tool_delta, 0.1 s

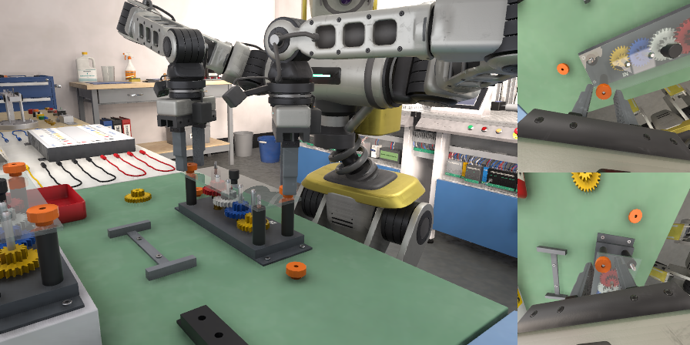R -130 184 767, 0 100 0, 53 0 85, 38. L 45 181 618, 0 100 0, -2 0 100, 38. Base. Camera 285, 0 26 97, 100 0 0

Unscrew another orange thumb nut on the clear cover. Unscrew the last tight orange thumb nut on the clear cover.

R500500506500500514500 L500500507500500520500 B500500500
